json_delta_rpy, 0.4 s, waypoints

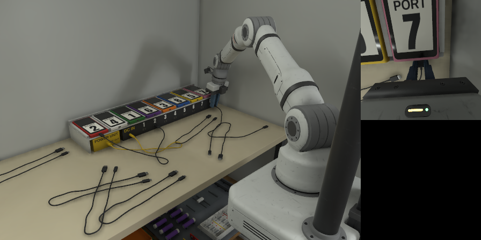R 702 -317 30, 17 1 -99, 3 -100 0, 15. Base. Camera -250 708 600, 69 -58 -43, -65 -76 0

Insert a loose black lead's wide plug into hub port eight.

{"arm": {"position": {"x": 5.0, "y": 0.4, "z": 0.8}, "rotation": {"roll": 0.0, "pitch": -0.3, "yaw": 0.1}, "grip": 0.00}}
